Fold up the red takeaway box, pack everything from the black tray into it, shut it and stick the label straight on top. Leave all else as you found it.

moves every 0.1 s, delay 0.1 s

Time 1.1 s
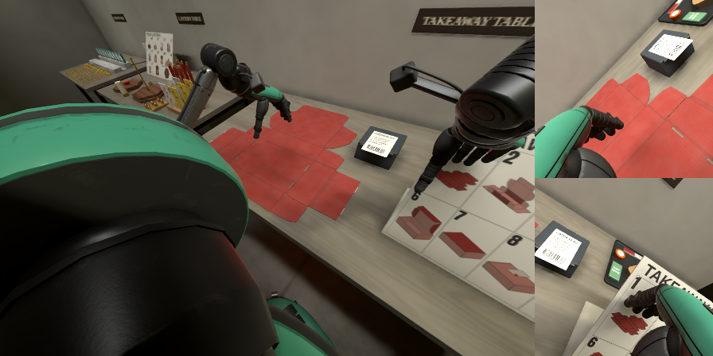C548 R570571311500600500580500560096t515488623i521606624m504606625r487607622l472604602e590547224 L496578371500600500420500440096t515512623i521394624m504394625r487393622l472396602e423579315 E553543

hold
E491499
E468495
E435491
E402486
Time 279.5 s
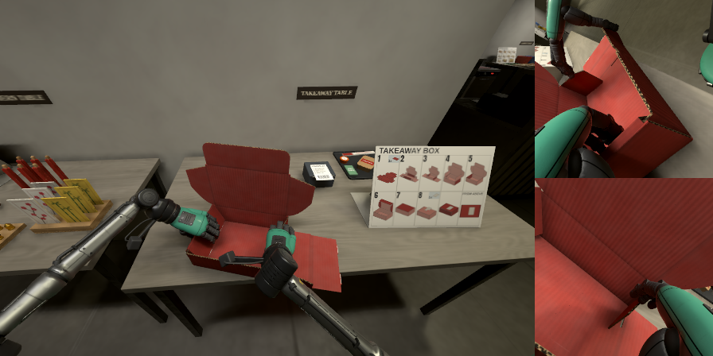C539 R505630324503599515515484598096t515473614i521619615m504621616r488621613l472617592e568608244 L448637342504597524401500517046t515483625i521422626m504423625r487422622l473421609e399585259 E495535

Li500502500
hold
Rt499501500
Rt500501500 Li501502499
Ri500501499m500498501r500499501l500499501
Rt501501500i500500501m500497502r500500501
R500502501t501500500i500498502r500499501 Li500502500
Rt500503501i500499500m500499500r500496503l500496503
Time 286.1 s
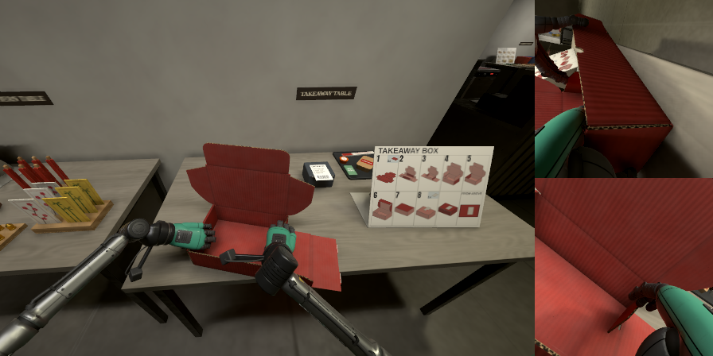C538 R505629326503599517515483597096t515477617i521616618m504616620r488617616l472614595e567608246 L447642343508582557401498517006t514464623i521443624m504442624r488443621l472443609e395590245 E495535

L501522499505502499500
Rm500492502 L500524499
L500524499505502499500
Rm500493502 L500525499
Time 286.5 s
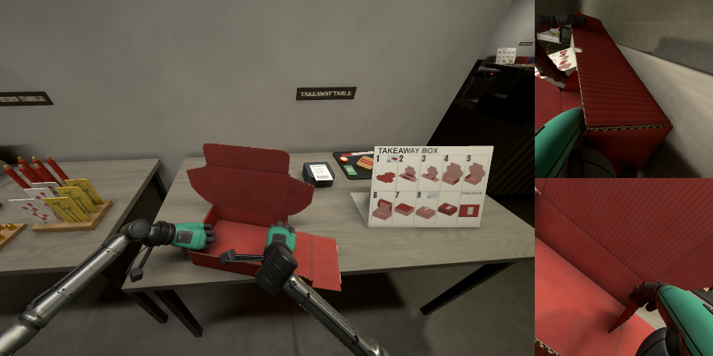C538 R505630326503599517515483597096t515477617i521616618m504616620r488617616l472614595e567608246 L447642344507582557401497516006t514464623i521444624m504442624r488443621l472443609e395590245 E495535

L500525499505502498500
hold
hold
Rm501493502
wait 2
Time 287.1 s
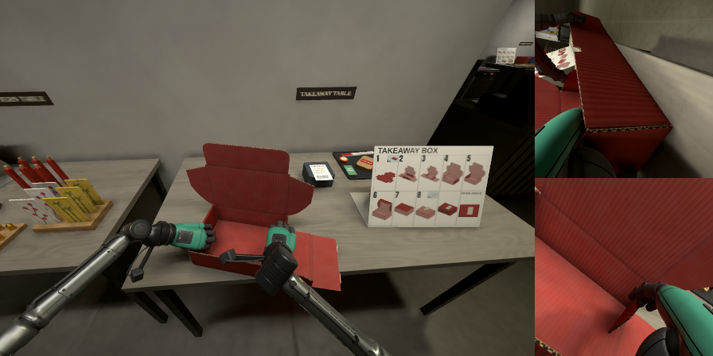C538 R505630326503599517515483598096t515477617i521616618m504616619r488617616l472614595e567608246 L447642344506582557401496515006t514464623i521444624m504442624r488443621l472443609e395590245 E495535

hold
L499524499
Rm501494503
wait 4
Rm500493502
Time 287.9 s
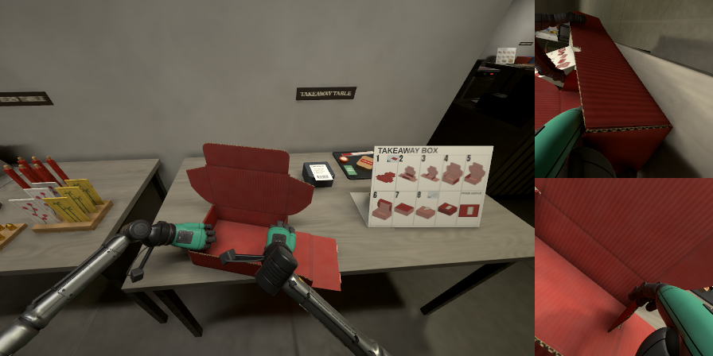C538 R505630326502599516515483598096t515477617i521616618m504617619r488617616l472614595e567608246 L447642343506582557401496515006t514464623i521444624m504442624r488443621l472443609e395590245 E495535

hold
hold
Rm500494502
hold
hold
Rm500494502
hold
hold
hold
hold
hold
hold
Rm500495501
hold
hold
hold
hold
Rm500495502
Rm500495503
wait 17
Rm501495502
hold
hold
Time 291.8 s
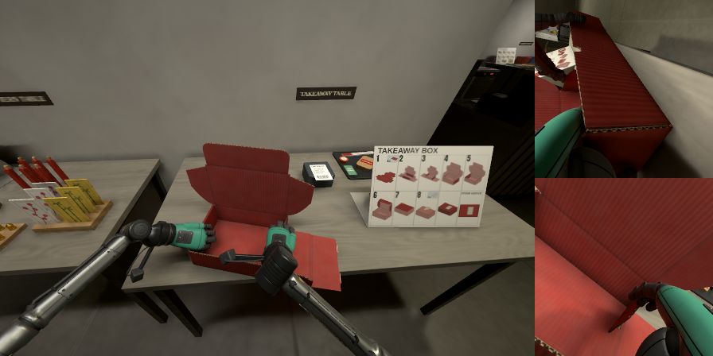C538 R505630326502599516515483598096t515477617i521616618m504617619r488617616l472614595e567608246 L447642344506582557401496515006t514464623i521444624m504442624r488443621l472443609e395590245 E495535

hold
hold
hold
hold
Rm500495501
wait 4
Rm500495502
hold
Rm499495503
hold
hold
hold
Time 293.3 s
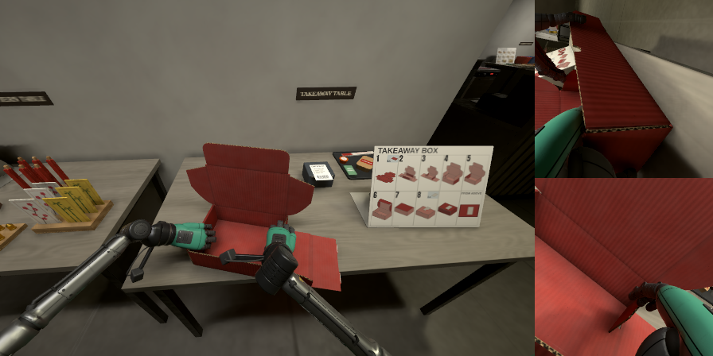C538 R505630326502599516514484598096t515477617i521616618m503617619r488617616l472614595e567608246 L447642344506582557401496515006t514464623i521444624m504442624r488443621l472443609e395590245 E495535

hold
Rm501495502
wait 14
Rm500495501
hold
hold
hold
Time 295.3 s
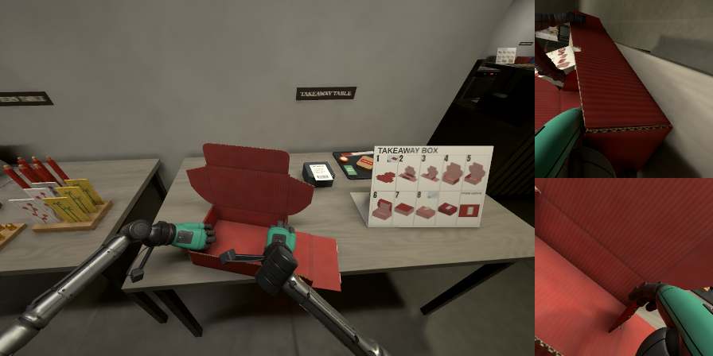C538 R505630326502599516515484598096t515477617i521616618m504617618r488617616l472614595e567608246 L447642343506582557401496515006t514464623i521444624m504442624r488443621l472443609e395590245 E495535

hold
Rm501495502
hold
Rm501495503
hold
Rm500495503
hold
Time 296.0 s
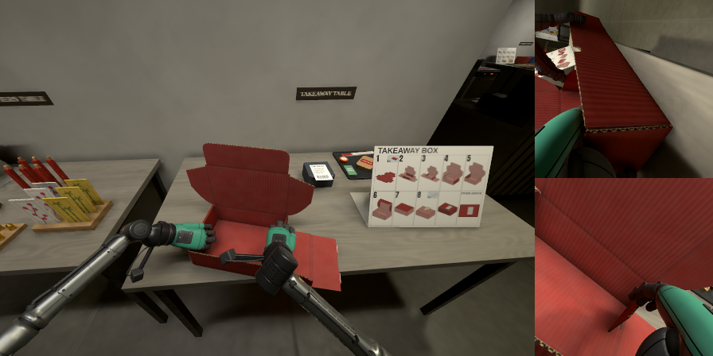C538 R505630326502599516514483598096t515477617i521616618m504617619r488617616l472614595e567608246 L447642344506582557401496515006t514464623i521444624m504442624r488443621l472443609e395590245 E495535

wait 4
Rm499495502
hold
hold
hold
Rm500495501 L499522499t502492498i500501499
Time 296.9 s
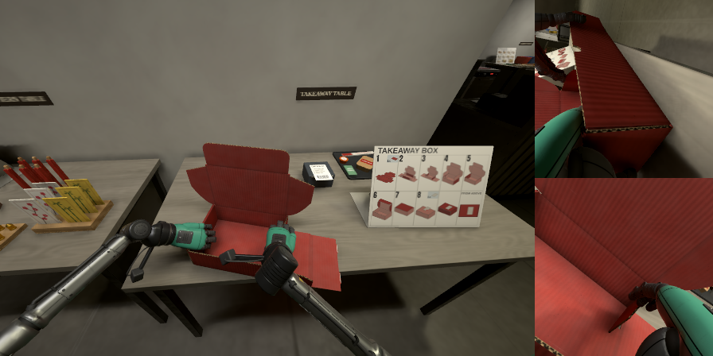C538 R505630326502599516514483598096t515477617i521616618m503617619r488617616l472614595e567608246 L447642344506582557401496515006t514464623i521444624m504442624r488443621l472443609e395590245 E495535

L499519499504503498500t502494499i499500500m500499500
L499516499503503498500t502495499i500499500r500499500
Rm501495502 L499512499502502498500t502496499
L499508500501502498500t502497499
L499503501501502498500
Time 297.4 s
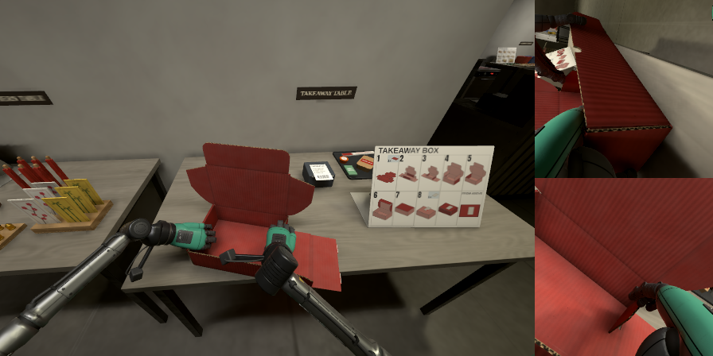C539 R505629326503599516514483598096t515477617i521616618m504616619r488617616l472614595e567608245 L447642342506583555401496516008t514465624i521442624m504441624r488442621l472443609e395589245 E495535

Rm500496502 L499500501498502499500
L500498502495502499500r500499500
Rm500496503 L500496503493502499500
Rm500497503 L500495503491501499500t500498500m500500501
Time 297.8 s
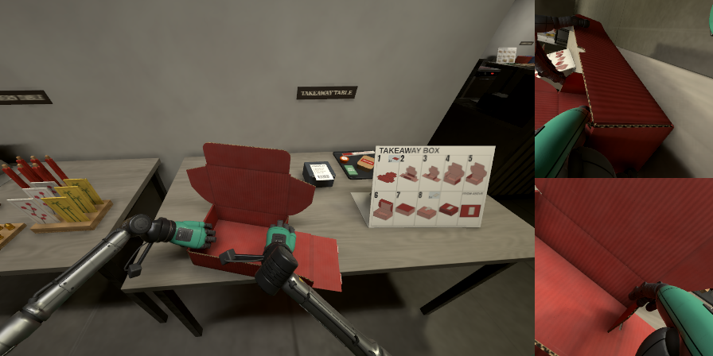C539 R505629326503599516514483598096t515477617i521616618m504616619r488617616l472614595e568608245 L447641342507587550402497518008t515465623i521441625m504441624r488441621l472443609e396588248 E495535

L500496502492501499500
L501497502494501500500
hold
L500500501499500500500t499497499
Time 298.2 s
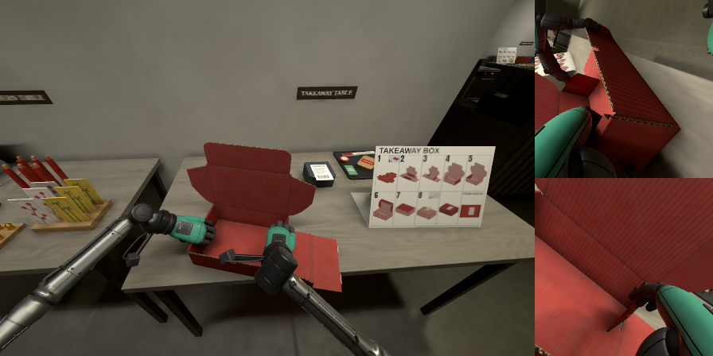C539 R505629326503599516514483598096t515477617i521616618m504617620r488617616l472614595e568608245 L447640343508591540402499520009t515465624i521441625m504441625r488441621l473442609e397588252 E495535

hold
hold
Rm500496501 Lt500499500i500501500
Lt500501500i500499500
Rm499497501 Lm500499500r500499500l500499500
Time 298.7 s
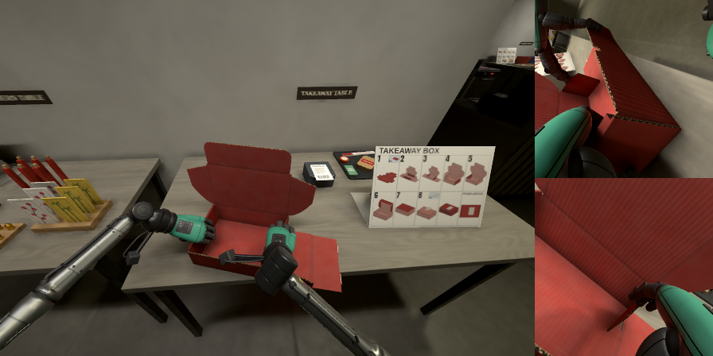C539 R505629326503599516514483598096t515477617i521616618m504617619r488617616l472614595e568608245 L447640342508591540402500520009t515465624i521441625m504441625r488441621l473442609e398588252 E495535

Lt500502500i500498500m500498500r500498500l500498500
Lt500502500i500498500m500497500r500497500l500497500
Lt500503500i500497500m500497500r500496500l500496500
Lt500509500i500491500m500492500r500491500l499489500
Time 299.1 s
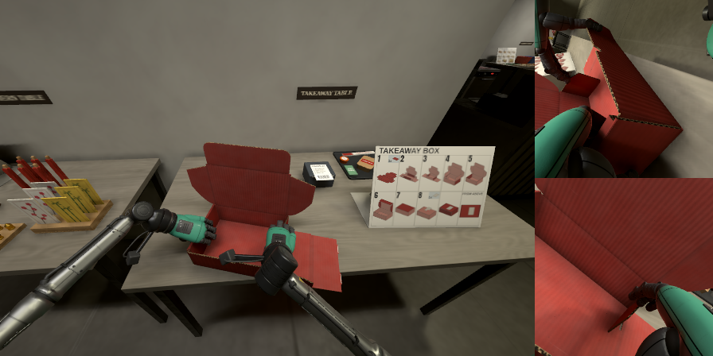C539 R505630326503599516514483598096t515477617i521616618m504617619r488617616l472614595e568608245 L447640343508591540402500520015t515468624i521437625m504437625r488438621l473439609e397588252 E495535

Rm500497502 Li500489500m500492500r500492500l499488500
Lt500507500i499490500r500494500l500491500
Li499494500
Li500501500
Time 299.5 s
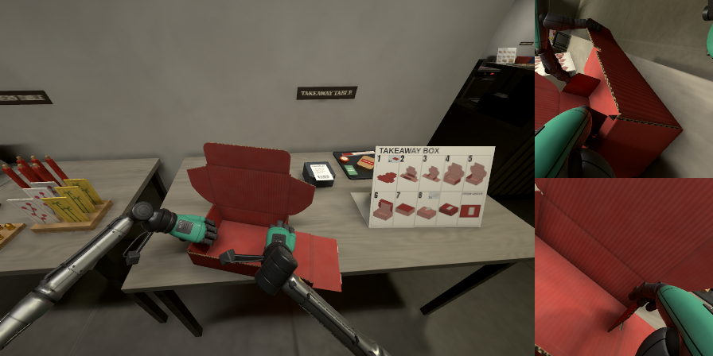C539 R505630326503599516514483598096t515477617i521616618m504617619r488617616l472614595e568608245 L447640343508591540402500520033t514476624i521426625m504429626r488430621l473428609e397588252 E495535

Li500504500l500499500
hold
hold
Li500502500
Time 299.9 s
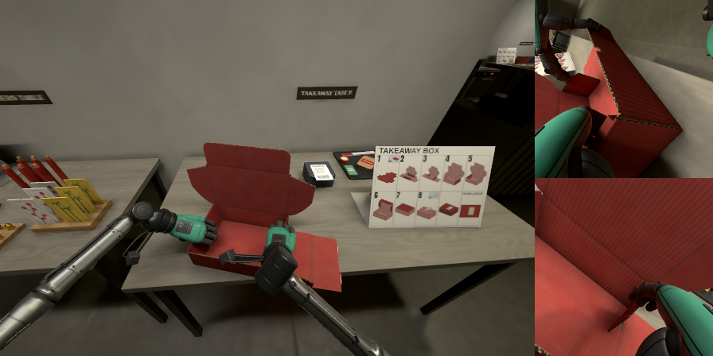C539 R505630326503599516514483598096t515477617i521616618m504617619r488617616l472614595e568608245 L447640342508591540402500520033t514477624i521428625m504429626r488430621l473427609e397588252 E495535

hold
L500501501i500502500
Li500502500
Li500502500
hold
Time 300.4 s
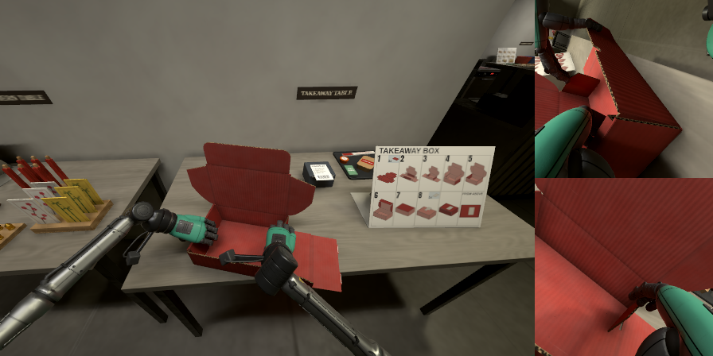C539 R505630326503599516514483598096t515477617i521616618m504617619r488617616l472614595e568608245 L447640343508591540402500520032t514477624i521430626m504429625r488430621l473427609e397588252 E495535

Li500502500
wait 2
Rm500497503
Li501501500
hold
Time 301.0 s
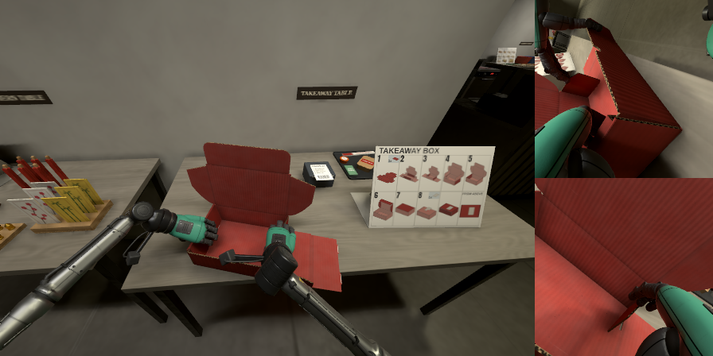C539 R505629326503599516514483598096t515477617i521616618m504617619r488617616l472614595e568608245 L447640343508591540402500520032t514477624i521430626m504429625r488430621l473427609e398588252 E495535

Rm499497502
Li500501499
hold
Rt500501500i500499500m499496501
hold
Rt500501501i500499501m500497501r500499500l500499501 Li499501500
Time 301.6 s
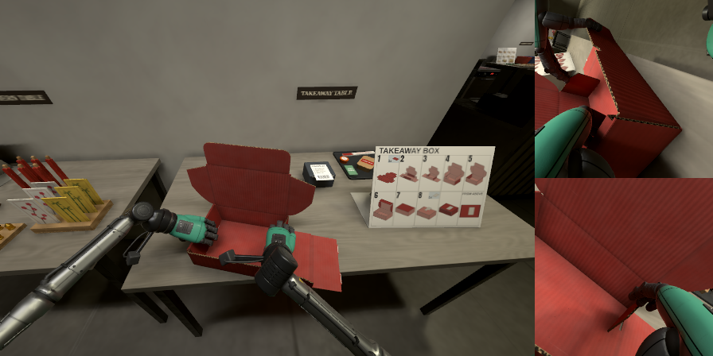C539 R505629326503599517514483598096t515478617i521615618m504617619r488617616l472614595e568608245 L447640343508591540402500520032t514477624i522430625m504429625r488430621l473427609e398588252 E495535

Rt500503502i500499501r500493504l500494505
R501505502t500506503i500497502
Ri500497501
Rt500505502m500496502
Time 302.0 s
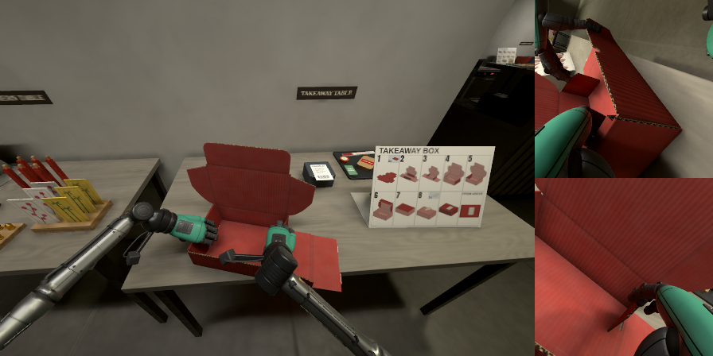C539 R505629326503599516514483598096t515481619i521613620m504616619r488611619l472608600e568608245 L447640343508591540402500520032t514477624i521430625m504429625r488430621l473427609e398588252 E495535

Ri500499500
Li500501500
Rt501502501i500499501r500499501l500499501
Rt501501500
Rt501499499i500500501l500498501 L500501502
Rm499496503r500499500 L501501503
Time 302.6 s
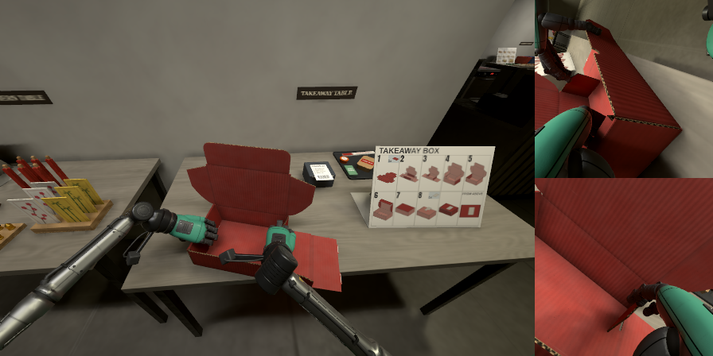C539 R505629326503599516514483598096t515484620i521612621m505616619r488610621l472607600e568608245 L447640343508591540402500520032t514477624i521430625m504429625r488430621l473427609e398588252 E495535

Ri500501500 L501500504i501501500
Rt500498500i500501499m499498502r500506496l500507495 L501500505
R502506501 L502500506501500500500
L502500507
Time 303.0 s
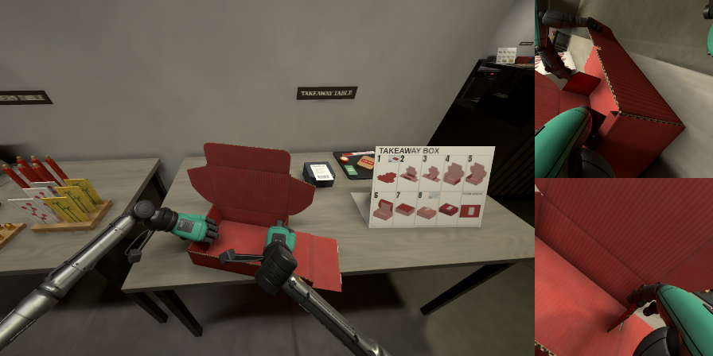C539 R505629326503599517514483598096t515481619i521613620m504616620r488613618l472611597e568608245 L448640344508591541402500520032t514477624i522430625m504429625r488430621l473427609e399588254 E495535

Rm500497502r500495503l500495504 L501500507501500500500
Rm500496502 L501499507i499501500
L501499507501500499500
L501500507
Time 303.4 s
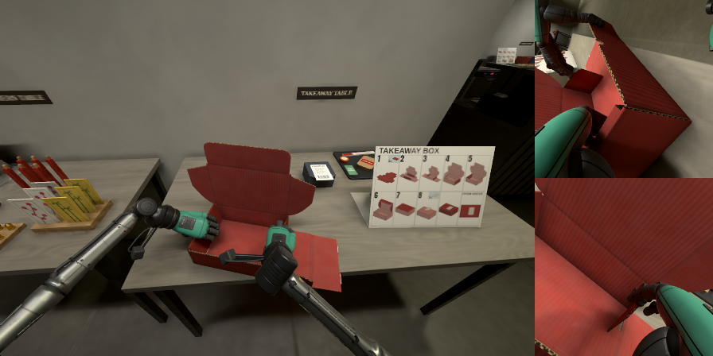C539 R505629326503599517514483598096t515480619i521613620m505616620r488609620l472606601e568608245 L448639347509590542402500520032t514477624i521430626m504429625r488430621l473427609e400588256 E495535

L502499507
L501499506501500500500
L500500504
hold
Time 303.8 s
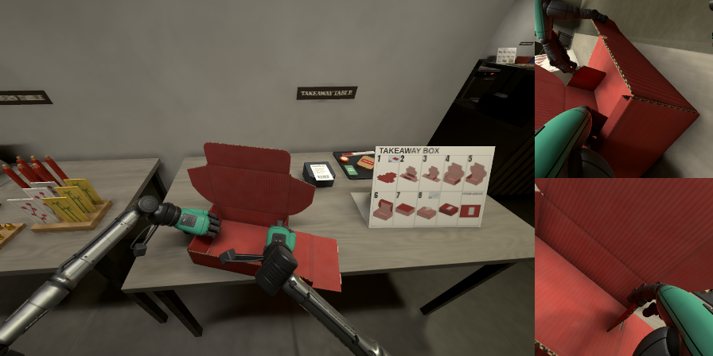C539 R505629326503599517514483598096t515480619i521613620m505616620r488608621l472606601e568608245 L449639349509590543402500520032t514477624i521430626m504429625r488430621l473427609e401588257 E495535

L500500502
Lt501498500m500503500r500502500l500503500
Lt501496500i500501500m500505500r500504500l500505500
Lm500505500
Lt500496501m500501500r500504500l500505500
Lt500497501r500504500l500505500
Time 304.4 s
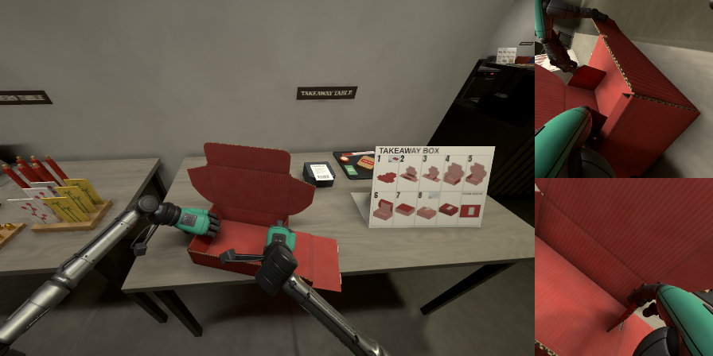C539 R505629326503599517514483598096t515480619i521613620m505616620r488608621l472606601e568608245 L449639349509590543402500520027t515473624i521430626m504432626r488433621l473432609e401588257 E495535

Lt500496500r500504500l500505500
Lt500494500r500499500l500505500
Lt500494500l500505500
Lt500495500l500505500
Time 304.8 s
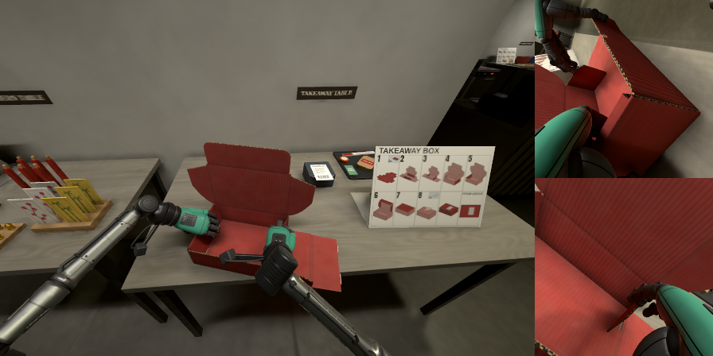C539 R505629326503599517514483598096t515480619i521613620m505616620r488608621l472606601e568608245 L449639349509590543402500520022t515468625i521430626m504432626r488435621l473438609e401588257 E495535

Lt500494500l500505500
Lt500497499i500502500m500502500l500496500
Lt500492497i500505499m500503499
Lt501488495i500507498m500504498r500501500
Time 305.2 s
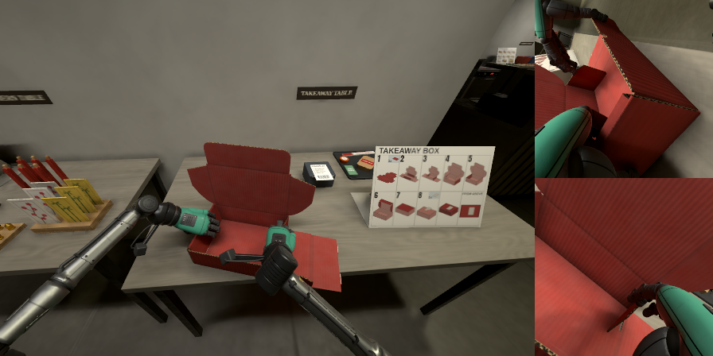C539 R505629326503599517514483598096t515480619i521613620m505616620r488608621l472606601e568608245 L449639349509590543402500520018t515465625i521431626m504433626r488434621l472438610e401588257 E495535

Lt501487495
Lt501489496m500503499l500501500
Lt501492498r500501500
Li500503500
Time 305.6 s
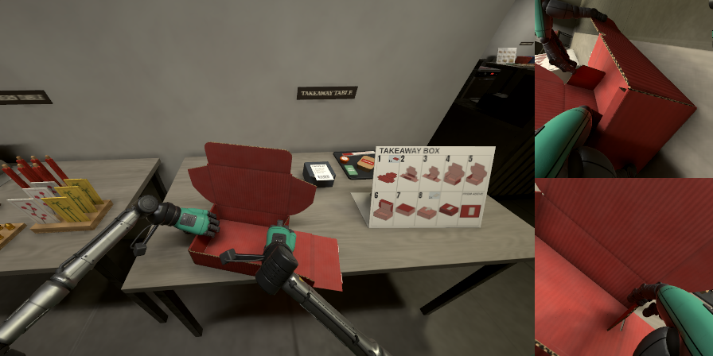C539 R505629326503599517514483598096t515480619i521613620m504618619r488608621l472606601e568608245 L449639349509590543402500520009t515460623i521436624m504436624r488435621l473436610e401588257 E495535

hold
Lm500502500r500501500
Lt500491497i500503499l500501500
R501504500 Lm500502500
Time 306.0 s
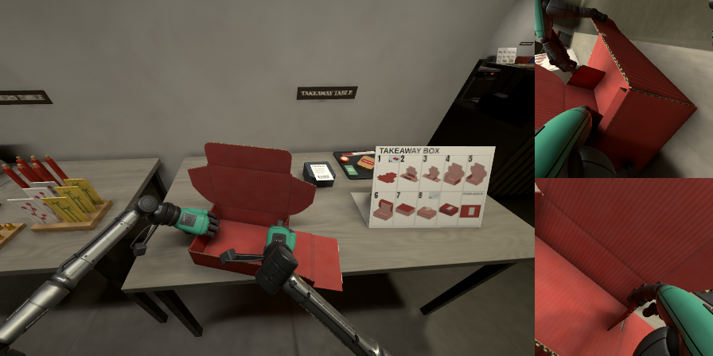C539 R505630326503599517514483598096t515480619i521613620m504618619r488608621l472606601e568608245 L449639349509590543402500520008t516460623i521437625m504436625r488436621l473437610e401588257 E495535

R501503500 Li500503499m500502499r500501500
Rt500500499m500497501r500507496l500506495 Lm500502499
R501502500
Lr500501500
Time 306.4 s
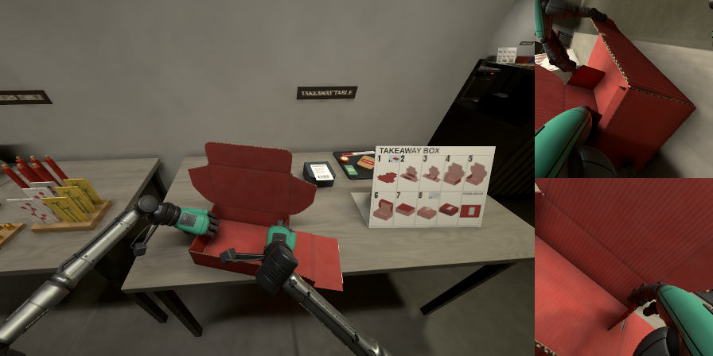C539 R506629326503599516514484598096t515481619i521613620m504618619r488612619l473608600e568608245 L449639349509590543402500520006t515459623i521437624m504437624r488437621l473438610e401588257 E495535

Rt500498500i500501500l500502498
Rm500496502
Rt500499500m500495502
Rm500494502 Lr500501500
hold
Rm501493503l499503498
Rm501493503
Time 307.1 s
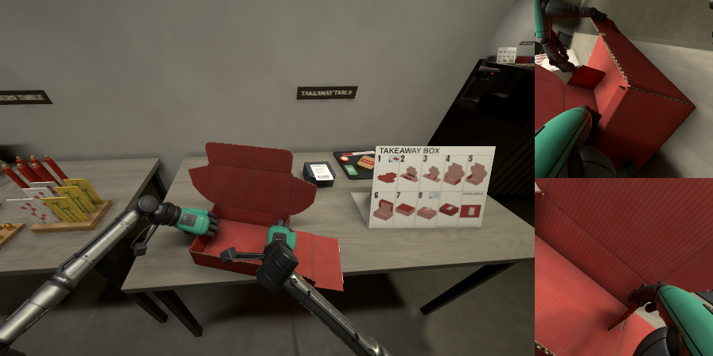C539 R506629326503599515515484598096t515480618i521614620m503618619r488615617l474608600e568608245 L449639349509590543402500520006t515459623i521438624m504437624r488437621l473438610e401588257 E495535

Rm501492503 L501500500r500501500
Rl499503498 L501501500502500500500
Rm501491503 L501502499503500499500r500502499
Rl499502498 L500502499504500499500
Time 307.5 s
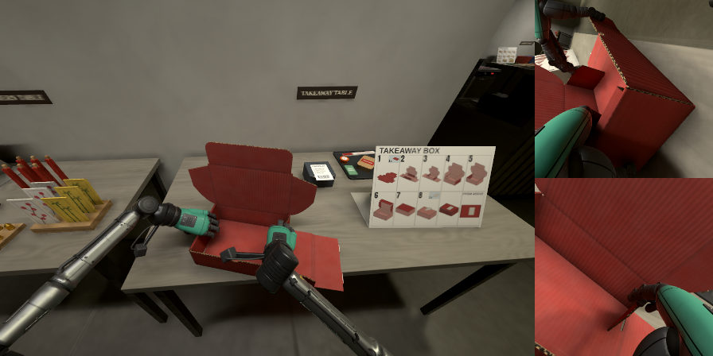C539 R506629326503599516515484598096t515480618i521614620m504617620r488615617l472611598e567608245 L449639349509589545402500520006t515459623i521438624m504437624r488438622l473438610e401588256 E495535

Rm501491503 L500503499504500499500
R500503499 L499504499505500498500
Rm501490503 L499505499505500498500
Rl500502499 L499506499504500499500t501493498
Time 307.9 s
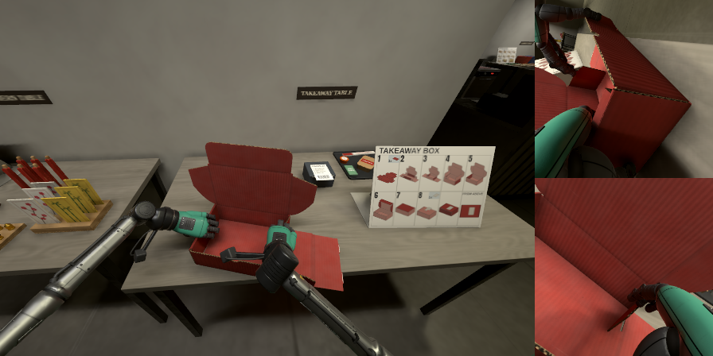C539 R506629326503599516515484598096t515480618i521614620m504616620r488615617l473609599e567608245 L449640349512585552402501520005t515458623i521438624m504437624r488438621l473437610e400590253 E495535

L499507500l500501499
Rm501491502l499503498 L499508500501500500500
Rm500501500 L500509499501500500500
Rm499506498 L499510499501500500500
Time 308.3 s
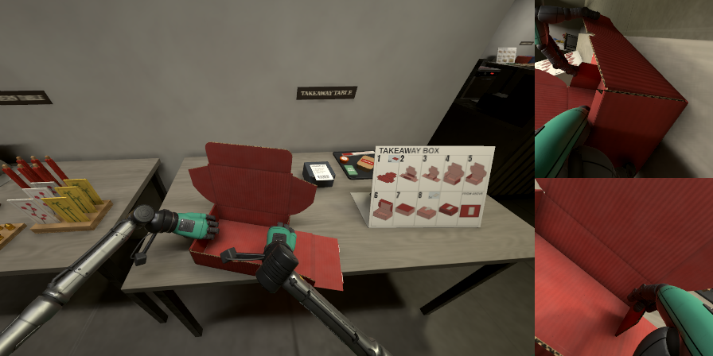C539 R505630326502599514515485598096t515480618i521614620m505607623r488615617l472612597e567608245 L449640350512583554402501520006t514459623i521438624m504438624r488438621l473438609e400590252 E495535

Rm499507498 L499511499501500500500t502493497m500501500
L499512499502500500500
Rm500502499 L499513499t502491497i500502500r500501500
L499514499
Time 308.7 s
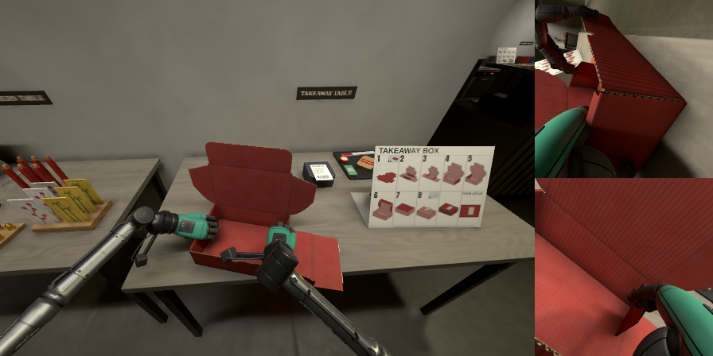C539 R505630326502599514515486598096t515480618i521614620m504614621r488616617l472612597e567608245 L449641350512583555402501519006t514459623i521438624m504438624r488438621l473438609e400590252 E495535

L499516499502501500500
L499517499503501500500
L499518499
L499519499503501500500
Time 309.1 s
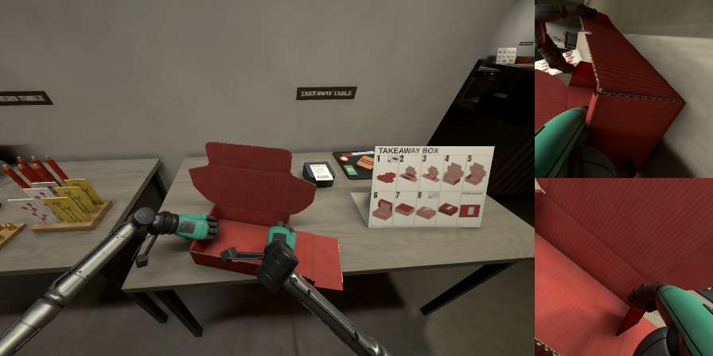C539 R505630326502599514515486598096t515480618i521614620m504615620r488616617l472612597e567608246 L449641350512583555402501519006t514459623i521439624m504438624r488438621l473438609e400591252 E495535

L499520499
L499520499503501500500
Ll500499500
L499520499
